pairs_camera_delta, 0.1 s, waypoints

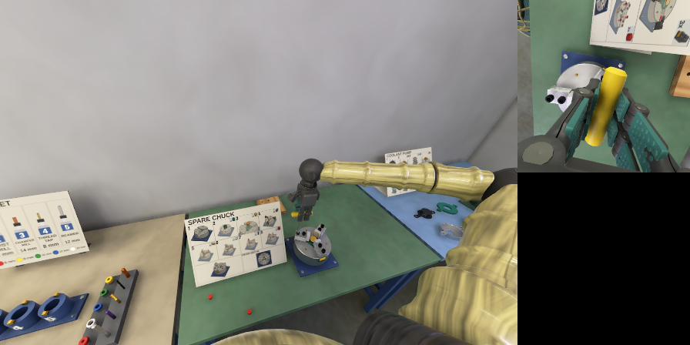R 189 183 753, 0 83 56, -13 -56 82, 20. Base. Camera 833, 0 -82 -57

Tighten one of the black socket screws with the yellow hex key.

position x=+0 y=+1 z=-1 rotation rx=+0.0 ry=+12.2 rz=+8.5 grip=-20 | base forward=+0 left=+0 turn_left=+0.0
